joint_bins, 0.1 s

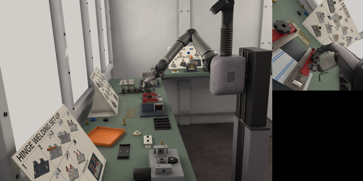R joints 158 44 2 122 -109 -26 75, 480 -249 963, -1 0 -100, 100 -6 -1, 41, tips 13 13 105, 20 66 105, 5 66 105, -8 34 55. Torso joints 771. Base. Camera 508 1406 1403, 4 -97 -25, -100 -2 -5

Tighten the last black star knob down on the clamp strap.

129 133 126 124 158 134 80 127 128 128 128 128 128 128 128 128 128 128 128 128 128 128 128 128
